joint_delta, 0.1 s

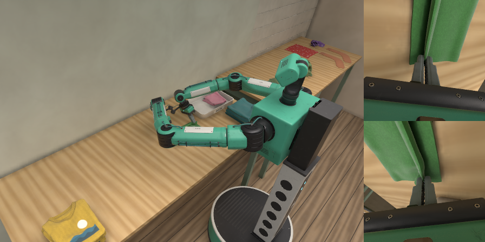R joints 85 -8 -107 48 111 -102 -26, 589 56 831, -45 -26 -85, 89 -20 -41, 3. L joints 76 37 -87 73 97 -103 -57, 609 277 828, -45 0 -89, -89 7 45, 4. Torso joints 592. Base. Camera -303 1157 1946, 53 -58 -62, -70 -71 6

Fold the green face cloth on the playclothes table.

R500503501503501500505521 L501500499499499497501520 B500500500
